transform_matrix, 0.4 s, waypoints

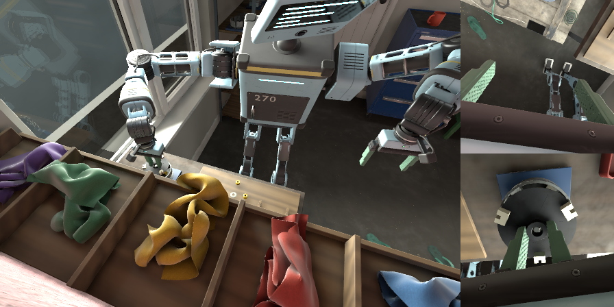R 430 -471 939, 0 0 -100, -2 -100 0, 27. L 432 340 1122, 0 0 -100, 0 -100 0, 110. Base. Camera 940 -54 1685, -63 -12 -76, -18 98 -1
right matrix: 1.000 -0.024 0.002 0.430 -0.024 -1.000 -0.002 -0.471 0.002 0.002 -1.000 0.939; gripper: 0.027
left matrix: 1.000 0.000 0.000 0.432 0.000 -1.000 0.000 0.340 0.000 0.000 -1.000 1.122; gripper: 0.110
base: 0.000 0.000 0.000

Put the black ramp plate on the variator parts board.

right matrix: 1.000 -0.025 0.000 0.430 -0.025 -1.000 -0.003 -0.439 0.000 0.003 -1.000 0.961; gripper: 0.021
